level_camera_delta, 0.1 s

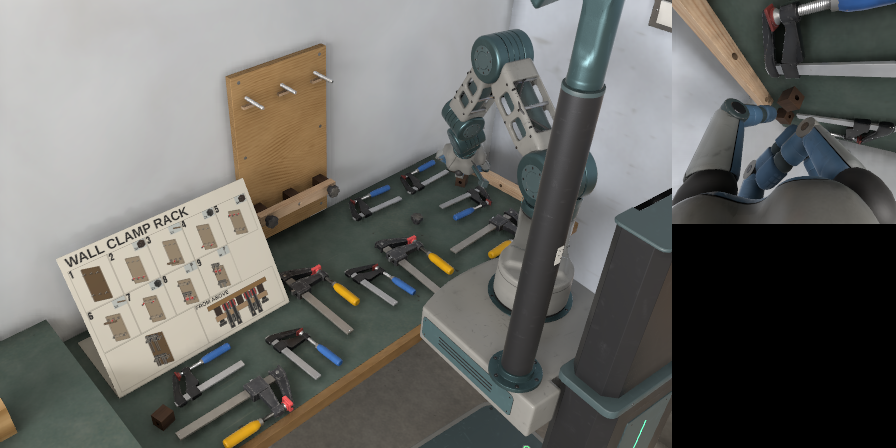R 350 1043 1609, 15 75 65, -94 -9 32, 40, tips 0 -26 157, -23 0 96, 0 32 157, 16 0 125. Base. Camera 1119, 0 61 79, 100 0 0

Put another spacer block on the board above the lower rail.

R505502503500501500501i500500502m500500500r504500494
